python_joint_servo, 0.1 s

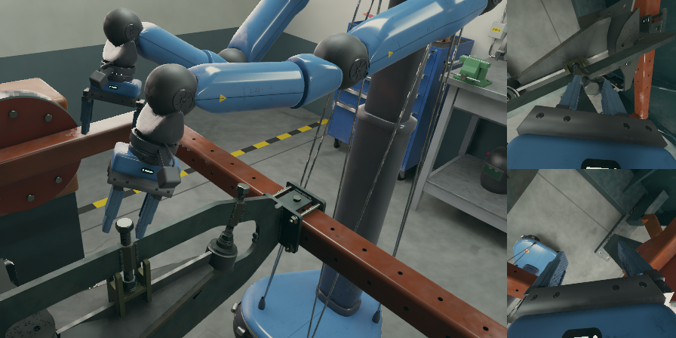R joints 0 39 81 1 -108 132, 677 -216 1144, 21 2 -98, 73 -66 15, 94. L joints -9 65 30 0 -73 -109, 815 94 1154, 36 -6 -93, 82 -46 34, 40. Torso joints 830. Camera 1064 596 1595, -62 -59 -51, -73 68 9
right.servo_j([0.007, 0.677, 1.422, 0.017, -1.884, 2.296])
right.gripper.move(0.094)
left.servo_j([-0.165, 1.131, 0.523, 0.000, -1.281, -1.896])
left.gripper.move(0.040)
torso.move(0.830)

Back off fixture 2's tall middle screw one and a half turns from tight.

left.servo_j([-0.166, 1.135, 0.514, -0.005, -1.275, -2.326])
